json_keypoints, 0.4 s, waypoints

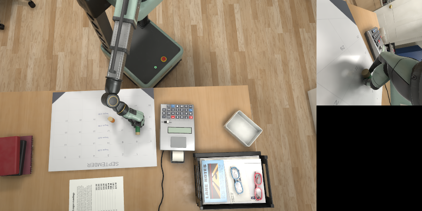R 512 -502 770, 42 -40 -81, 70 71 1, 7, tips 15 31 124, 16 61 125, 6 44 69, -10 40 61. Camera 689 -527 1943, -14 15 -98, 73 69 0
{"arm": {"points": [462.2, -453.9, 868.2, 502.9, -511.8, 770.4, 521.6, -492.7, 770.5], "thumb": [15.4, 30.6, 123.7], "index": [15.5, 60.8, 124.7], "middle": [6.4, 44.0, 69.3], "ring": [-10.0, 40.4, 60.8]}}

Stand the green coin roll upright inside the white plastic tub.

{"arm": {"points": [466.9, -445.0, 921.6, 508.0, -505.1, 825.7, 522.8, -491.6, 825.6], "thumb": [20.5, 69.4, 104.6], "index": [23.5, 25.7, 104.3], "middle": [6.4, 44.1, 65.4], "ring": [-10.0, 41.4, 56.8]}}
